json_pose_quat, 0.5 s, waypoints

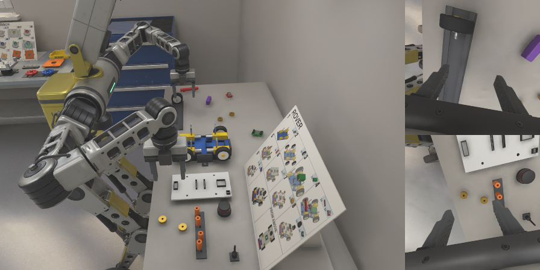R 330 -367 177, 0 1 -100, 100 2 0, 66. L 358 267 87, 1 -3 -100, 100 0 1, 76. Base. Camera 419 -968 753, 1 81 -59, 100 -4 -3
{"right": {"position": [0.330, -0.367, 0.177], "rotation": [0.006, -0.701, -0.713, -0.003], "gripper": 0.066}, "left": {"position": [0.358, 0.267, 0.087], "rotation": [0.013, 0.707, 0.707, -0.008], "gripper": 0.076}, "base": [0.000, 0.000, 0.000]}

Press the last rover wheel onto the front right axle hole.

{"right": {"position": [0.330, -0.366, 0.177], "rotation": [-0.001, -0.701, -0.713, -0.001]}, "left": {"position": [0.318, 0.336, 0.078], "rotation": [0.010, 0.705, 0.709, -0.014]}, "base": [0.000, 0.000, -0.001]}
